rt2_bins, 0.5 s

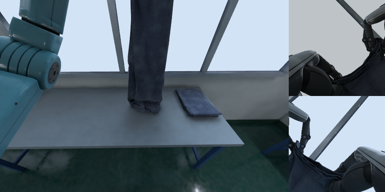R 648 -90 744, 61 40 -68, 62 29 73, 1, tips 13 35 126, 20 50 126, 4 53 127. L 650 41 743, 61 -40 -69, -63 30 -72, 0, tips 14 -39 124, 23 -52 126, 3 -48 124. Base. Head 0 40. Camera 125 0 665, 77 0 -64, 0 -100 0

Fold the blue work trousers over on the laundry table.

0 128 128 159 128 128 128 255 127 128 128 129 128 128 128 128 128 129 129 159 128 128 128 255 128 128 128 128 128 128 128 128 128 128 128 128 128 128
